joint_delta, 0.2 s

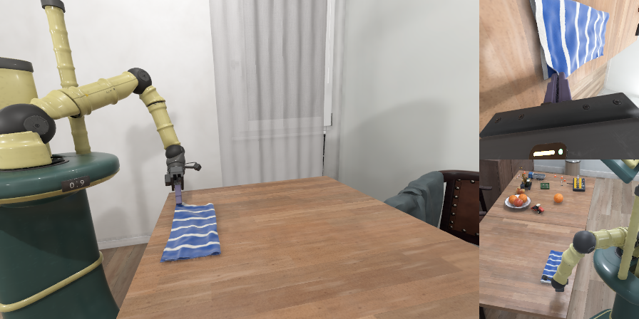R joints -99 62 -20 114 -31 37 62, 228 321 37, 54 -45 -71, 58 -41 70, 2. Torso joints 679. Camera 847 -145 339, -57 80 -21, 82 57 -5

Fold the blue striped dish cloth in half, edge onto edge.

R491511495496512495526502
